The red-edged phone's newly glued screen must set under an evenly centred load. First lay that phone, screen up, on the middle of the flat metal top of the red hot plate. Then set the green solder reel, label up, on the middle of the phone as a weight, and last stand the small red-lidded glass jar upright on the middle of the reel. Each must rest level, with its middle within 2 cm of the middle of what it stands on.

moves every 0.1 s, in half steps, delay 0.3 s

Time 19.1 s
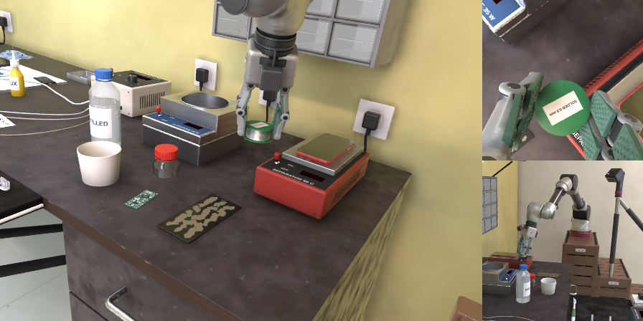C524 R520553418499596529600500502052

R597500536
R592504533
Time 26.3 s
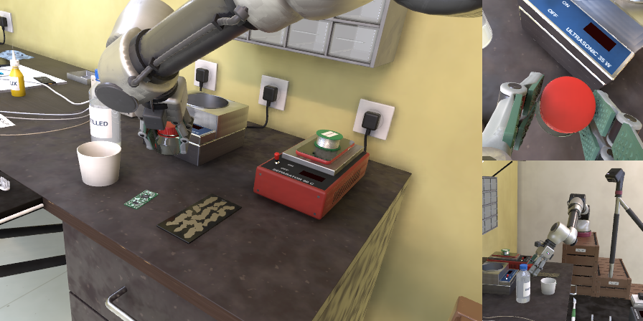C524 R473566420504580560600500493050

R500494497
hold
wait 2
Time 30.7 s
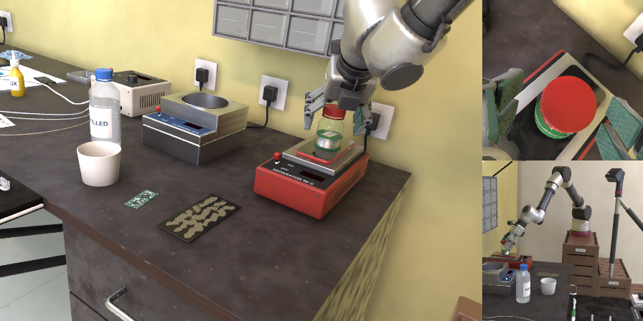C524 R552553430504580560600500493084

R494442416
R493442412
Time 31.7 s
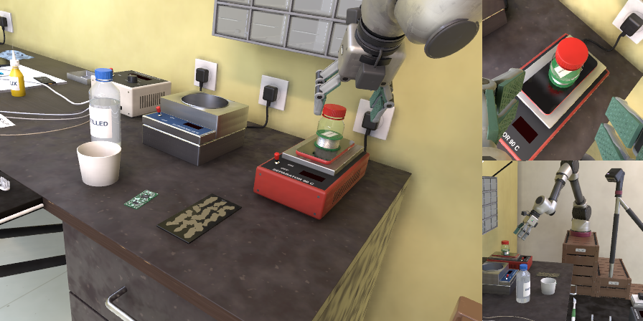C524 R550539409504580560600500493084

hold
hold
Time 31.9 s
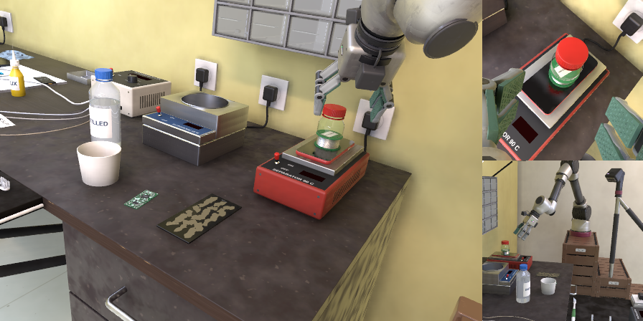C524 R550539409504580560600500493084

hold
hold
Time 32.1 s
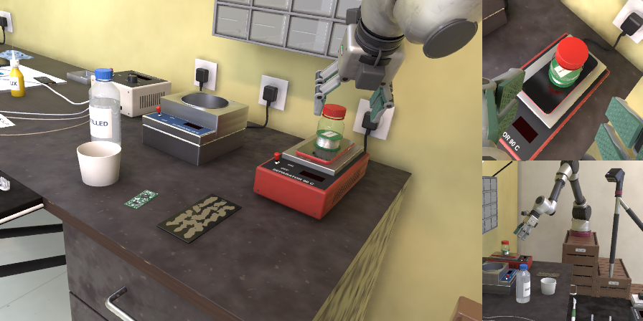C524 R550539409504580560600500493084

hold
hold
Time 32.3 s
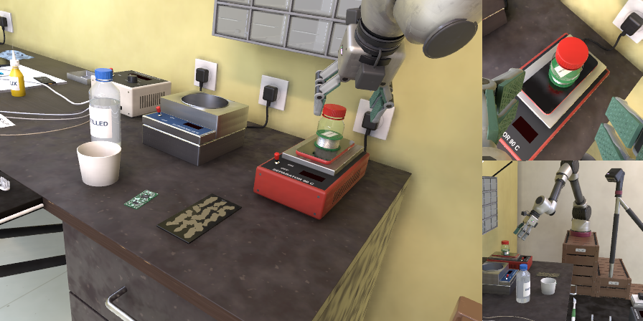C524 R550539409504580560600500493084

hold
hold
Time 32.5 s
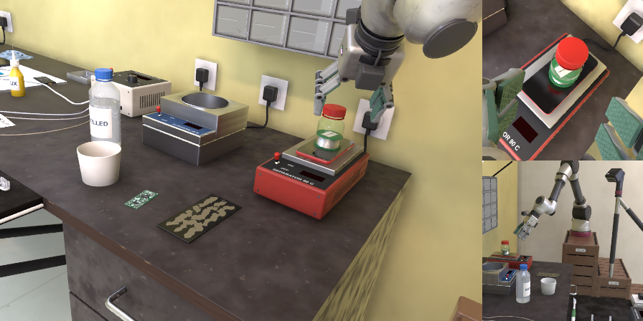C524 R550539409504580560600500493084

done
